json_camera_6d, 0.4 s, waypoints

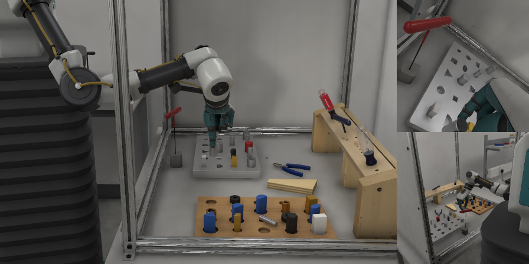R 40 24 1252, 1 95 32, 13 -32 94, 6, tips 15 33 124, 15 63 125, 7 45 62, -10 42 56, -22 41 51. Base. Camera 1315, -1 -95 -32
{"arm": {"position": [0.040, 0.024, 1.252], "rotation": [-0.992, -0.029, 0.124, 0.126, -0.321, 0.939], "gripper": 0.006, "thumb": [0.015, 0.033, 0.124], "index": [0.015, 0.063, 0.125], "middle": [0.007, 0.045, 0.062], "ring": [-0.010, 0.042, 0.056], "little": [-0.022, 0.041, 0.051]}, "base": [0.000, 0.000, 0.000]}

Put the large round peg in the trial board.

{"arm": {"position": [0.021, 0.000, 1.335], "rotation": [-0.967, 0.094, -0.236, -0.254, -0.312, 0.916], "gripper": 0.000, "thumb": [0.016, 0.047, 0.120], "index": [0.018, 0.048, 0.120], "middle": [0.007, 0.045, 0.062], "ring": [-0.010, 0.042, 0.056], "little": [-0.022, 0.041, 0.051]}, "base": [0.000, 0.000, 0.000]}
